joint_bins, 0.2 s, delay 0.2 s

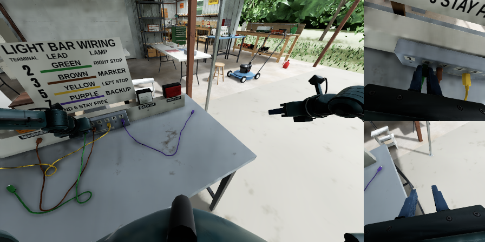R joints 114 84 -114 113 -110 44 29, 527 -391 177, 74 10 -67, 14 -99 0, 34. L joints -49 123 16 103 51 -38 -86, 532 462 61, 57 29 -77, 45 -89 0, 12. Torso joints 384. Base. Head 0 40. Camera 115 0 472, 77 0 -64, 0 -100 0

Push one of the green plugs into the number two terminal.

128 128 128 128 128 128 128 78 129 127 128 129 128 128 128 62 128 128 128 128 128 128
